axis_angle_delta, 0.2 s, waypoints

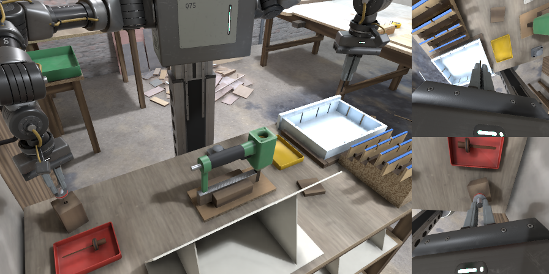R 512 -530 145, 1 0 -100, 44 -90 0, 12. L 500 304 327, 0 0 -100, -42 -91 0, 3. Base. Camera 1093 -322 687, -75 25 -61, 31 95 1

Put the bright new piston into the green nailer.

right position: -0.1 -0.1 4.0; rotation: -0.30 0.93 0.18 0.2; gripper: 0.0
left position: 0.0 0.0 0.0; gripper: 0.0
base: 0.0 0.0 0.0
